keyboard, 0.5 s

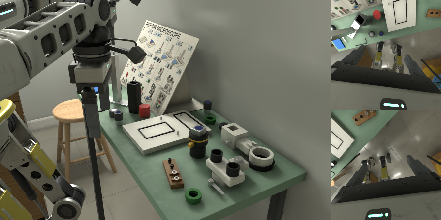R -134 282 541, 0 100 0, 2 0 -100, 110. L -163 228 843, 0 100 0, 3 0 -100, 110. Base. Camera 484, 0 44 90, 100 1 0

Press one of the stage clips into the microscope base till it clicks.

B 40 0 1.1
